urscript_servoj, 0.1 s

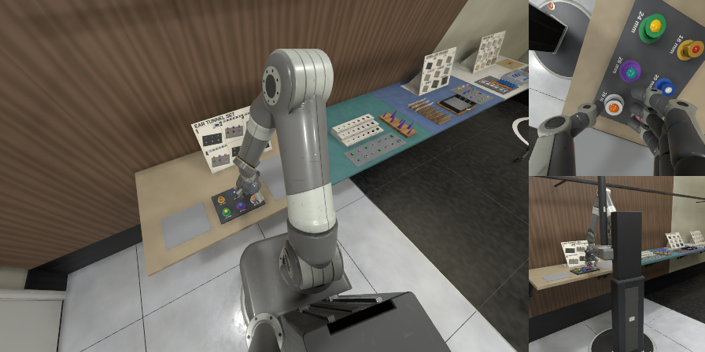R joints 4 32 17 131 -33 23 -2, 444 83 74, 1 0 -100, 84 54 1, 43, tips 0 -34 176, 30 32 178, 0 32 178, -30 32 178. Torso joints 862. Base. Camera 9 137 871, 55 -16 -82, -28 -96 0
servoj([0.0668, 0.5551, 0.3009, 2.2896, -0.5722, 0.4013, -0.0380])
rq_move(183)
set_thumb([0.000, -0.034, 0.176])
set_index([0.030, 0.032, 0.178])
set_middle([0.000, 0.032, 0.178])
set_ring([-0.030, 0.032, 0.178])
set_torso([0.862])
set_base([0.000, 0.000, 0.0000])

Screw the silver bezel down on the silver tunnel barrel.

servoj([0.1950, 0.5831, 0.4045, 2.2846, -0.7307, 0.4321, -0.4405])
set_thumb([0.000, -0.034, 0.175])
set_middle([0.000, 0.033, 0.178])
set_ring([-0.030, 0.031, 0.178])
